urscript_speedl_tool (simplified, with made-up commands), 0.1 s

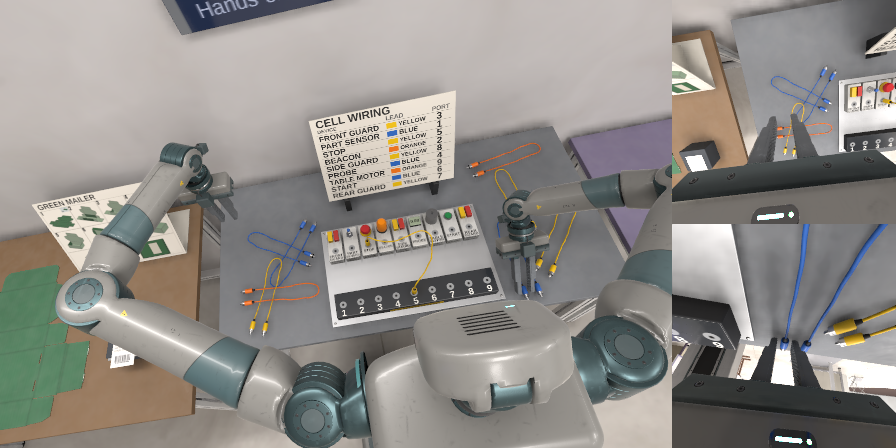R 384 1145 347, 11 74 -66, 99 0 16, 26. L -443 886 517, 0 100 0, 99 0 13, 26. Base. Camera 1163, -13 88 46, 99 15 0

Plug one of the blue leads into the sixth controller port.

right: speedl(in_tool([0.006, 0.009, 0.006, 0.00, 0.00, 0.00]), a=5)
right: rq_move(204)
left: speedl(in_tool([0.000, 0.000, 0.000, 0.00, 0.00, 0.00]), a=5)
left: rq_move(202)
set_base([0.000, 0.000, 0.00])
